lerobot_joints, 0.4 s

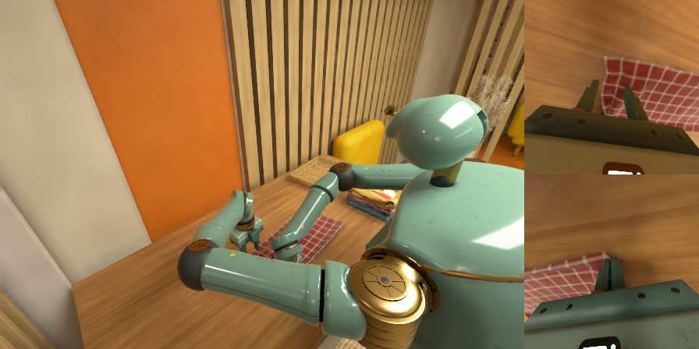R joints 97 -20 -109 77 -129 94 -111, 400 150 776, 16 -8 -98, -5 99 -9, 2. L joints 101 35 -102 92 -114 91 33, 539 166 826, -5 -5 -100, 7 -100 5, 45. Torso joints 229. Base. Camera 38 505 1477, 67 -55 -50, -66 -74 -6
{"right_j1.pos": 96.7, "right_j2.pos": -20.4, "right_j3.pos": -109.4, "right_j4.pos": 77.1, "right_j5.pos": -128.6, "right_j6.pos": 93.7, "right_j7.pos": -110.7, "right_grip.pos": 2, "left_j1.pos": 101.4, "left_j2.pos": 34.8, "left_j3.pos": -101.9, "left_j4.pos": 91.5, "left_j5.pos": -114.4, "left_j6.pos": 91.1, "left_j7.pos": 33.2, "left_grip.pos": 41, "t1.pos": 229.1, "forward.pos": 0.0, "left.pos": 0.0, "turn_left.pos": 0.0}

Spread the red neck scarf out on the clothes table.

{"right_j1.pos": 96.7, "right_j2.pos": -20.6, "right_j3.pos": -109.3, "right_j4.pos": 76.6, "right_j5.pos": -128.4, "right_j6.pos": 93.8, "right_j7.pos": -111.0, "right_grip.pos": 16, "left_j1.pos": 101.7, "left_j2.pos": 34.7, "left_j3.pos": -102.1, "left_j4.pos": 91.3, "left_j5.pos": -114.1, "left_j6.pos": 91.3, "left_j7.pos": 31.2, "left_grip.pos": 42, "t1.pos": 229.1, "forward.pos": 0.0, "left.pos": -0.1, "turn_left.pos": 0.0}
